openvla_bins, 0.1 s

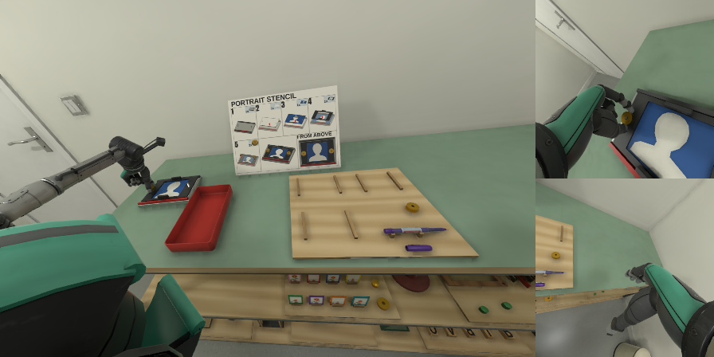R 453 18 150, 14 80 58, 64 -52 56, 96, tips 15 -12 123, 21 106 124, 4 106 125, -13 107 122, -28 104 102. L -459 34 702, 14 80 58, 80 25 -54, 4, tips 0 -34 124, 29 -60 126, 7 -45 69, -10 -42 62, -21 -40 56. Base. Head 41 26. Camera 409, -14 -80 -58

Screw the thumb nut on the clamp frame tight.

128 128 128 128 128 128 255 128 128 128 128 128 128 128 128 128 128 128 128 128 128 128 128 128 128 128 128 128 21 129 130 128 126 126 128 128 128 128 128 128 128 128 128 128 128 128 128 128 128
